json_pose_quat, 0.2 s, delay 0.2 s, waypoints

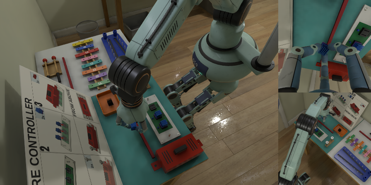R 509 298 874, 0 0 -100, -99 11 0, 19, tips 0 -17 146, 15 9 146, -16 9 146. Camera 573 555 1420, -19 -56 -81, -94 33 -1
{"arm": {"position": [0.509, 0.298, 0.874], "rotation": [0.001, 0.667, -0.745, -0.002], "gripper": 0.019, "thumb": [0.000, -0.017, 0.146], "index": [0.015, 0.009, 0.146], "middle": [-0.016, 0.009, 0.146]}}

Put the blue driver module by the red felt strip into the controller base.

{"arm": {"position": [0.498, 0.290, 0.876], "rotation": [0.001, 0.617, -0.787, -0.002], "gripper": 0.005, "thumb": [0.000, -0.007, 0.142], "index": [0.002, 0.001, 0.139], "middle": [-0.003, 0.002, 0.140]}}
